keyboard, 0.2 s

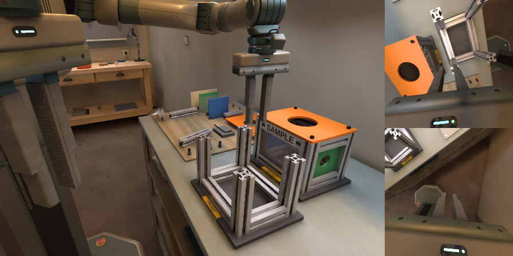R -152 149 193, 0 100 0, -32 0 -95, 20. L 165 221 554, 1 100 0, -98 1 -21, 28. Base. Camera 422, -1 41 91, 100 3 0

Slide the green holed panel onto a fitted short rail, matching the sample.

R> w1 L> a6 r11 w47 e7
